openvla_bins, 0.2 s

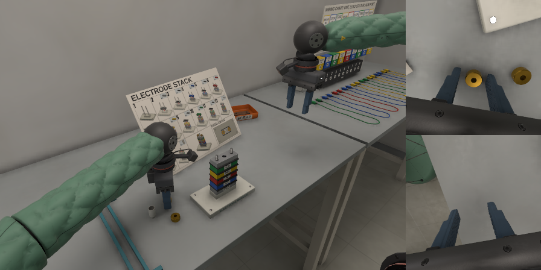R 300 -89 816, 2 86 51, -61 -39 69, 46. L -106 189 762, 2 86 51, 15 50 -85, 42. Camera 561, -2 -86 -51

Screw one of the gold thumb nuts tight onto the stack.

128 128 128 128 128 128 107 128 128 128 128 128 128 4
